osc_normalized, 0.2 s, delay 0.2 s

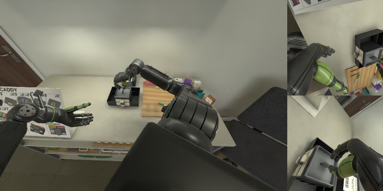R 464 -427 145, 14 -15 -98, 91 40 7, 16, tips 15 31 124, 23 62 125, 6 62 125, -10 41 66, -21 39 59. L 464 -177 178, -46 -85 -24, -27 -12 95, 96, tips 15 12 123, 21 -106 124, 4 -106 125, -13 -107 122, -28 -104 102. Base. Head -58 47. Camera 65 -71 620, 36 -58 -73, -85 -53 0

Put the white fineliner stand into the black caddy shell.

[-0.189, -0.261, 0.002, -0.156, 0.112, -0.241, 0.50, 0.000, 0.000, 0.000, 0.000, 0.000, 0.000, 0.000, 0.000, 0.000, 0.000, 0.000, 0.000, 0.000, 0.000, 0.000, -0.002, -0.001, 0.001, 0.000, 0.000, 0.000, -1.00, 0.000, 0.000, 0.000, 0.000, 0.000, 0.000, 0.000, 0.000, 0.000, 0.000, 0.000, 0.000, 0.000, 0.000, 0.000, 0.000, 0.000, 0.000, 0.000, 0.000]
